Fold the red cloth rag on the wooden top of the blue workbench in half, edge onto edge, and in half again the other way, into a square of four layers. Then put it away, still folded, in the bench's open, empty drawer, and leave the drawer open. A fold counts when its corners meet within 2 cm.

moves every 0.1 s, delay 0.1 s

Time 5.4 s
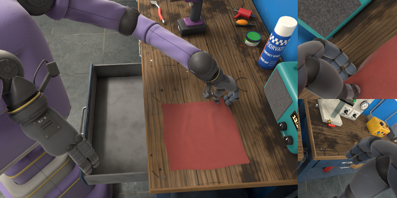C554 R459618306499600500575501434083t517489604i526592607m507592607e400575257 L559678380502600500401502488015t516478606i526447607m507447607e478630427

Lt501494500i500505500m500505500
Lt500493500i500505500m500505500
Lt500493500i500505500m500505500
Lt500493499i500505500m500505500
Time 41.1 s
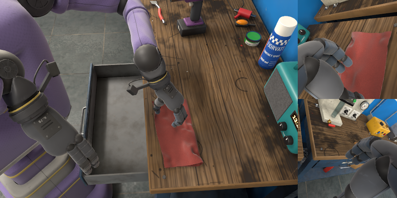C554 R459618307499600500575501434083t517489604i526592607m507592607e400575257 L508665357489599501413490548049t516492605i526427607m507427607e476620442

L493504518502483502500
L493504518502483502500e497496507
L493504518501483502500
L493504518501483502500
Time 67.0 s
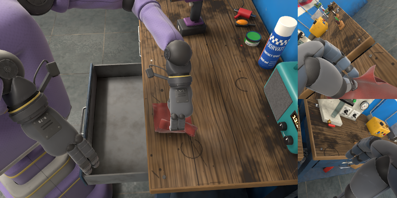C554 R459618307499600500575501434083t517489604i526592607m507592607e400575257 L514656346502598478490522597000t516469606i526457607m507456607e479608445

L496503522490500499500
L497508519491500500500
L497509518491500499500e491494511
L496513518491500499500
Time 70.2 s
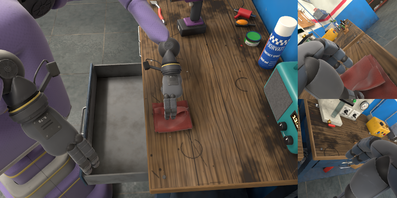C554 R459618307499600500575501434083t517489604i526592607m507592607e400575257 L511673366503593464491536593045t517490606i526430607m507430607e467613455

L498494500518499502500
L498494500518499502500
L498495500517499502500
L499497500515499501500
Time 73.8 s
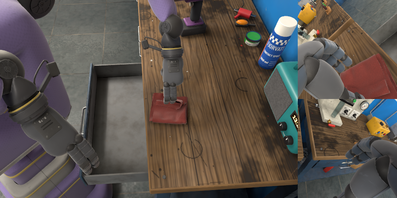C554 R459618307499600500575501434083t517489604i526592607m507592607e400575257 L510661375500600498490502599052t517494606i526426607m507426607e478574449

L502502498503504500500
L506504497506507499500
L509505498507507499500e509514493
L508504498506506500500e511505488
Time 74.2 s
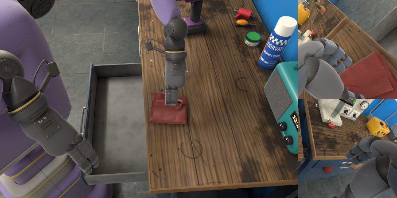C554 R459618306499600500575501434083t517489604i526592607m507592607e400575257 L513663374501600503496497600052t517494606i526426607m507426607e479577448

L506503498506507500500
L506502496506507499500
L506504495506507499500
L506506496506507500500
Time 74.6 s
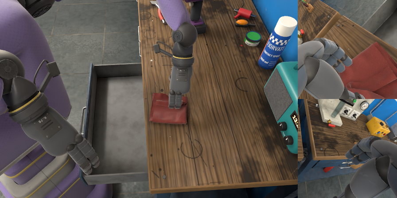C554 R459618306499600500575501434083t517489604i526592607m507592607e400575257 L517665373502599514508486599052t517494606i526426607m507426607e486576439

L504509498504505500500
L501511501
L500510505
L500508509
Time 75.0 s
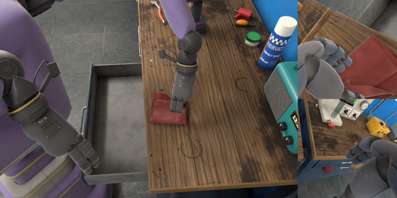C554 R459618306499600500575501434083t517489604i526592607m507592607e400575257 L518671374502598517512483598052t517494606i526426607m507426607e489577435

L500504512
L500500515
L501498516
L501498516
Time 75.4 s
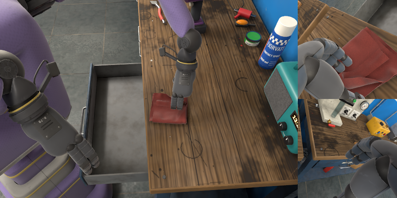C554 R459618306499600500575501434083t517489604i526592607m507592607e400575257 L519672380502599517512483598052t517494606i526426607m507426607e487579439

L500499515
L500500514
L500500513
L500500513
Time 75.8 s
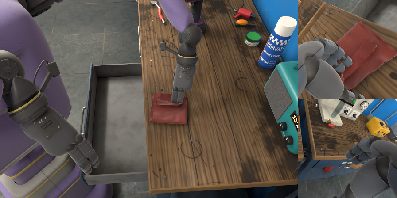C554 R459618306499600500575501434083t517489604i526592607m507592607e400575257 L520673386502599517512483598052t517494606i526426607m507426607e484582444

L500500513
L500500514
L500500514
L499499513
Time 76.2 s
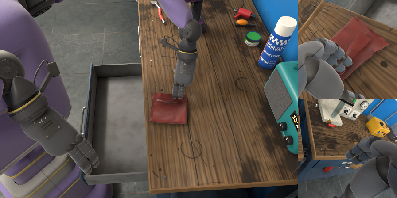C554 R459618306499600500575501434083t517489604i526592607m507592607e400575257 L521673392502599517512483598052t517494606i526426607m507426607e481585448

L499495512
L498489511
L496482507499501500500
L492478502496501501500
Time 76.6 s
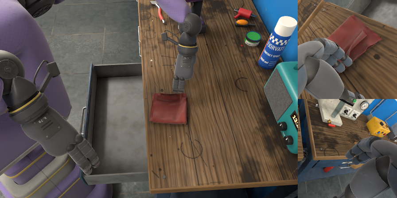C554 R459618306499600500575501434083t517489604i526592607m507592607e400575257 L521670396502599516513484598052t517494606i526426607m507426607e474594454

L486477495492500501500
L482479490489500502500
L483483490489500502500
L487487492491500501500
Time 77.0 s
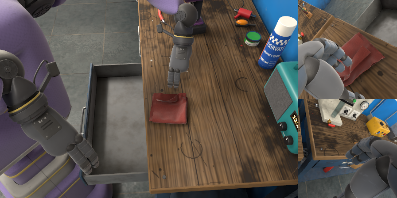C554 R459618306499600500575501434083t517489604i526592607m507592607e400575257 L516662393500600504513496599052t517494606i526426607m507426607e467603458

L492492496
hold
hold
L498499498
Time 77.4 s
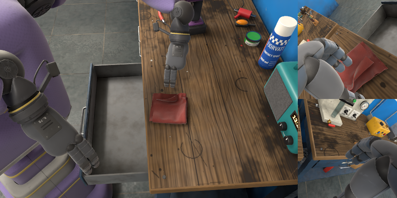C554 R459618306499600500575501434083t517489604i526592607m507592607e400575257 L514660391500600498513502599052t517494606i526426607m507426607e464607460

L493503490504500499500
L487507481509500499500
L483509474511500498500
L483510473511500498500
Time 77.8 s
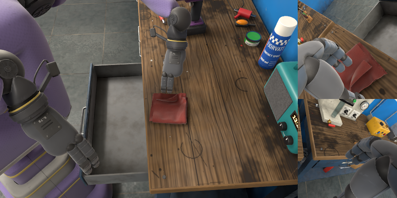C554 R459618306499600500575501434083t517489604i526592607m507592607e400575257 L509663384501600509513491599052t517494606i526426607m507426607e469600457

L486511482508500499500
L492511492505499499500
L496512499
L498512502
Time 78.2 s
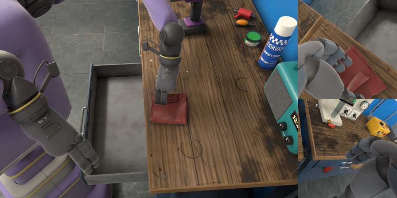C554 R459618306499600500575501434083t517489604i526592607m507592607e400575257 L506669379502598518512482598052t517494606i526426607m507426607e478589451

L499510506
L500507509
L500503512
L500501514
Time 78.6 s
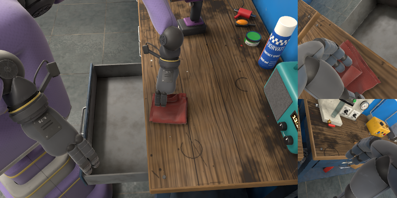C554 R459618306499600500575501434083t517489604i526592607m507592607e400575257 L506673383502598517512483598052t517494606i526426607m507426607e477591452

L500500514
L500500514
L499500513
L499500513
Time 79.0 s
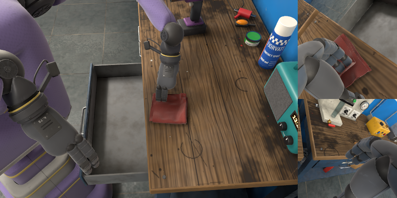C554 R459618306499600500575501434083t517489604i526592607m507592607e400575257 L507674388502598517512483598052t517494606i526426607m507426607e471598456

L500500513
L500500513
L500499513
L500498513
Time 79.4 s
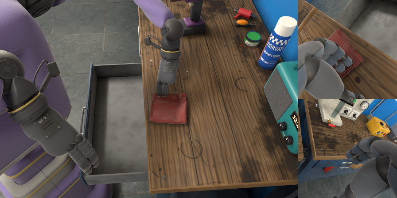C554 R459618306499600500575501434083t517489604i526592607m507592607e400575257 L508674395502598517512483598052t517494606i526426607m507426607e465604460

L501494512
L502488510
L502482504499501501500
L503478498496501501500
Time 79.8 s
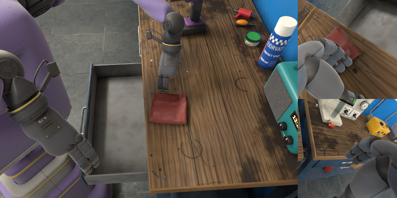C554 R459618307499600500575501434083t517489604i526592607m507592607e400575257 L509670398502599516513483598052t517494606i526426607m507426607e462606461

L506478489492500501500
L508480482488500501500e508498495
L507483482488500501500e509496495
L505487486491500501500
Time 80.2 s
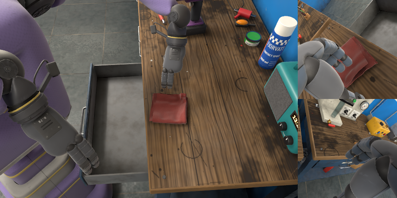C554 R459618306499600500575501434083t517489604i526592607m507592607e400575257 L513662392500600502513498599052t517494606i526426607m507426607e464606460

L501493493
L499496498498500500500
hold
hold
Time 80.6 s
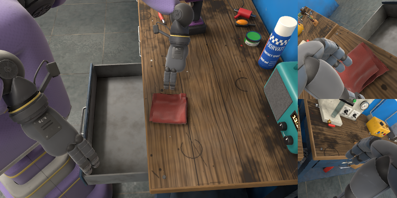C554 R459618306499600500575501434083t517489604i526592607m507592607e400575257 L513661390500600497513503599052t517494606i526426607m507426607e465606459

L498506491t500494500i500506500m500506500
L497512483t500488500i500512500m500512500
L497512482t500488500i500512500m500512500
L497510485t500496499i500503499m500501499e516482491
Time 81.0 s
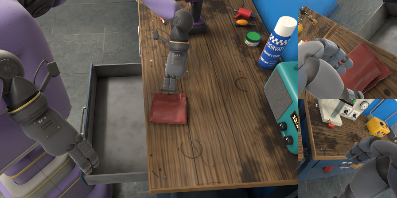C554 R459618306499600500575501434083t517489604i526592607m507592607e400575257 L513665384500600497513503599033t517484606i526436607m507436607e469602457

L496508486t501485497i500510497m500505498e521470488
L496508488t500498500i500503500m500503500e528453479
L497510490t500501500i500501500m500500501e529453473
Re500501501 L499511492t501490498i500509498m500504500e522470475
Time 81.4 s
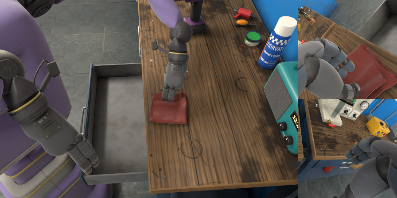C554 R459618307499600500575501434083t517489604i526592607m507592607e400575257 L512669379499600498513503599022t517478605i526440606m507440606e477591452

L498512494t500499500i500501500m500501500
L497511496t500503501i500499500m500499500
L498511498
L498511499i500498501m500498501
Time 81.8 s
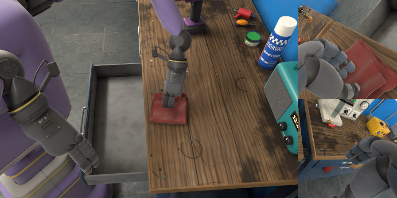C554 R459618307499600500575501434083t517489604i526592607m507592607e400575257 L512676377500600498513503599023t517479605i526440606m507440606e484584443

L499507500
Lt499500500
hold
hold
